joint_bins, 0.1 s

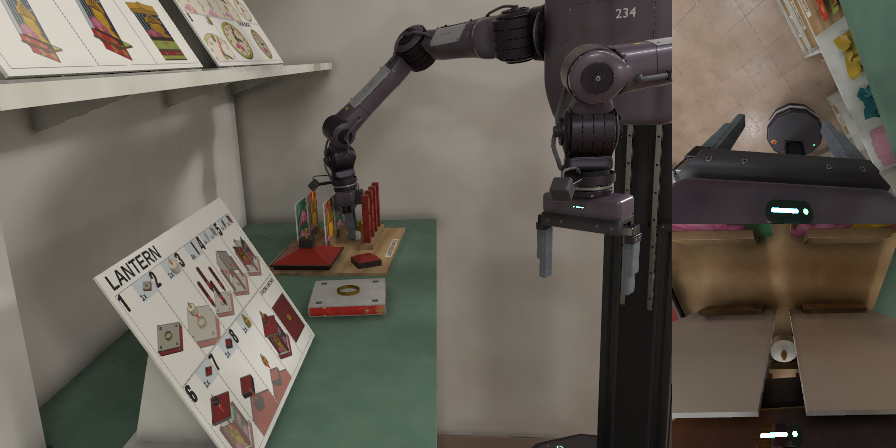R joints 80 97 -129 70 -49 19 -61, 177 -669 28, -7 8 -99, -78 -62 0, 36. L joints 83 33 -92 88 -84 -6 145, 503 144 160, 0 0 -100, 0 -100 0, 110. Torso joints 830. Base. Camera 1336 541 479, -65 -72 -25, -73 68 -7

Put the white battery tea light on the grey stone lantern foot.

129 131 132 130 123 126 125 61 128 128 128 128 128 128 128 255 128 128 128 128
